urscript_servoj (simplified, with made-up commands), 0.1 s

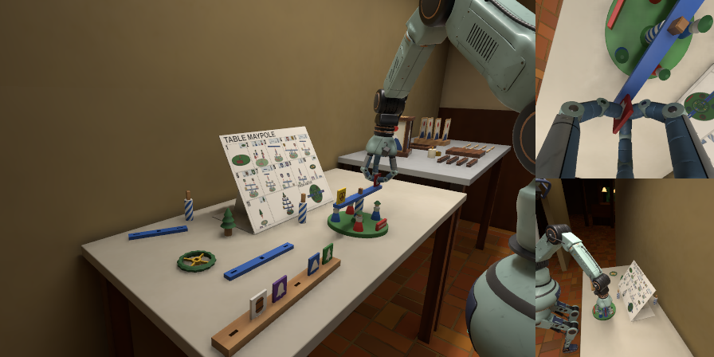R joints 42 38 89 13 45 -52, 403 -371 118, 5 1 -100, 100 2 5, 3, tips 0 -12 133, 7 5 133, -7 5 133. Torso joints 224. Base. Camera -11 609 393, 65 -72 -26, -74 -68 2
servoj([0.7302, 0.6625, 1.5521, 0.2187, 0.7801, -0.8995])
rq_move(249)
set_thumb([0.000, -0.012, 0.133])
set_index([0.007, 0.005, 0.133])
set_middle([-0.007, 0.005, 0.133])
set_torso([0.224])
set_base([0.000, 0.000, 0.0000])

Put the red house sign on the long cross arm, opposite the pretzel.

set_thumb([0.000, -0.013, 0.133])
set_index([0.008, 0.006, 0.133])
set_middle([-0.008, 0.006, 0.133])
